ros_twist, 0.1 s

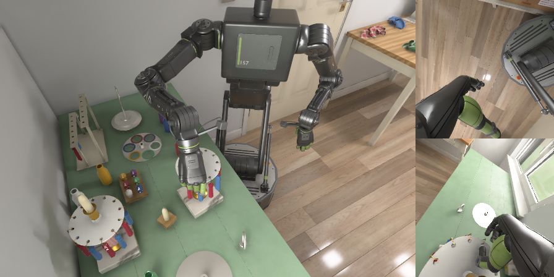R 603 -154 968, -15 0 -99, 94 30 -14, 15, tips 17 24 107, 17 66 108, 7 43 73, -10 41 63, -22 40 56. L 85 268 698, -78 7 -62, -62 -19 76, 96, tips 15 12 123, 21 -106 124, 4 -106 125, -13 -107 122, -28 -104 102. Base. Camera 1026 -65 1630, -68 -10 -73, -13 99 -1

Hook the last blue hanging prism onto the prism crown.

right_twist: {linear: {x: 0.007, y: -0.001, z: 0.031}, angular: {x: 0.00, y: 0.00, z: 0.00}}
right_gripper: {position: 0.012}
right_thumb: {thumb_x: 0.000, thumb_y: 0.000, thumb_z: 0.000}
right_index: {index_x: 0.000, index_y: 0.000, index_z: 0.000}
right_middle: {middle_x: 0.000, middle_y: 0.000, middle_z: 0.000}
right_ring: {ring_x: 0.000, ring_y: -0.002, ring_z: 0.015}
right_little: {little_x: 0.000, little_y: 0.000, little_z: 0.000}
left_twist: {linear: {x: 0.000, y: 0.000, z: 0.000}, angular: {x: 0.00, y: 0.00, z: 0.00}}
left_gripper: {position: 0.096}
left_thumb: {thumb_x: 0.000, thumb_y: 0.000, thumb_z: 0.000}
left_index: {index_x: 0.000, index_y: 0.000, index_z: 0.000}
left_middle: {middle_x: 0.000, middle_y: 0.000, middle_z: 0.000}
left_ring: {ring_x: 0.000, ring_y: 0.000, ring_z: 0.000}
left_little: {little_x: 0.000, little_y: 0.000, little_z: 0.000}
cmd_vel: {linear: {x: 0.000, y: 0.000}, angular: {z: 0.00}}
